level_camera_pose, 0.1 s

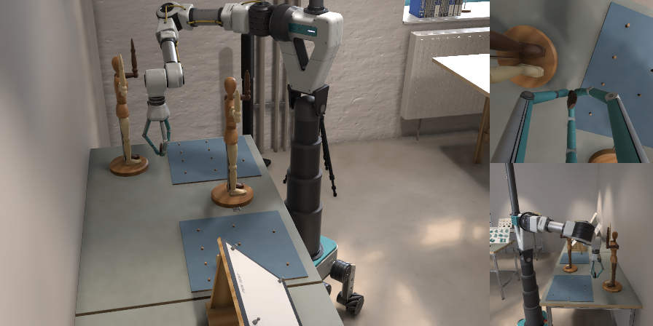R -323 985 1947, 0 100 1, 100 0 -3, 11, tips 0 -12 198, 11 6 199, -10 6 199. Base. Camera 1050, 0 47 88, 100 0 0
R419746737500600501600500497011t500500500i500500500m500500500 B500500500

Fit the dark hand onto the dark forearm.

R419746737500600501600500498000t500510496i484491494m516493493
